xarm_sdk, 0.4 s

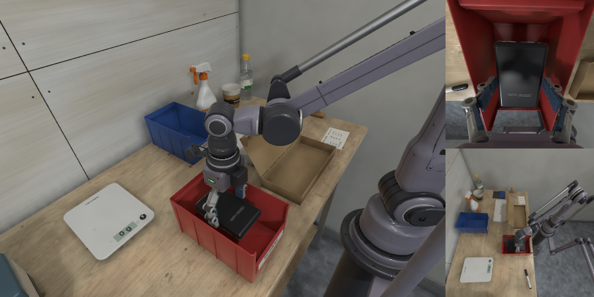R 301 168 105, 0 -1 -100, 0 -100 1, 88. Camera 61 436 552, 53 -59 -61, -77 -63 -6
arm.set_servo_cartesian([301.3, 167.7, 104.6, 179.5, -0.2, 0.2])
arm.set_gripper_position(702)

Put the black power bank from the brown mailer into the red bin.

arm.set_servo_cartesian([301.9, 167.4, 32.1, 179.7, -0.1, 0.5])
arm.set_gripper_position(625)
